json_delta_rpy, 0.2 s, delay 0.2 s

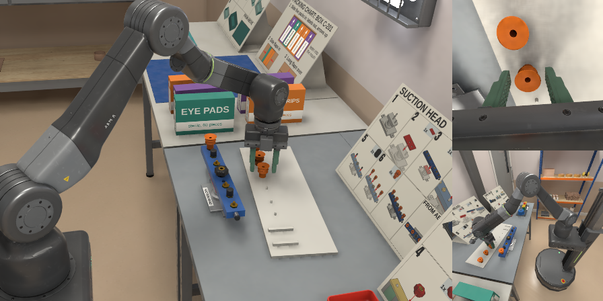R 638 265 38, 0 0 -100, 96 -28 0, 48. Base. Camera 226 -861 809, 22 83 -52, 97 -24 4

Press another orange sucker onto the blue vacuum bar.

{"arm": {"grip": 0.01}}
